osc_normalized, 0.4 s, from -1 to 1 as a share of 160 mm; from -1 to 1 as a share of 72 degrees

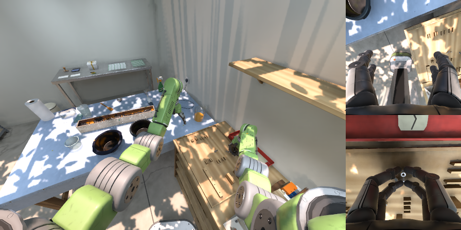R 540 -496 29, 0 0 -100, -94 -35 0, 3, tips 18 -11 145, 18 8 144, -18 9 144, -18 -8 145. L 636 -38 293, 0 0 -100, 0 -100 0, 126, tips 18 74 147, 18 -74 147, -18 -74 147, -18 74 147. Base. Camera 118 -7 837, 73 -4 -69, -6 -100 0

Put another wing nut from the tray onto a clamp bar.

[-0.002, 0.000, -0.009, 0.000, 0.000, 0.000, 0.87, 0.000, 0.003, 0.002, 0.000, 0.012, 0.007, 0.000, 0.015, 0.009, 0.000, -0.019, 0.008, 0.000, 0.000, 0.000, 0.000, 0.000, 0.000, -1.00, 0.000, 0.000, 0.000, 0.000, 0.000, 0.000, 0.000, 0.000, 0.000, 0.000, 0.000, 0.000, 0.000, 0.000, 0.000]
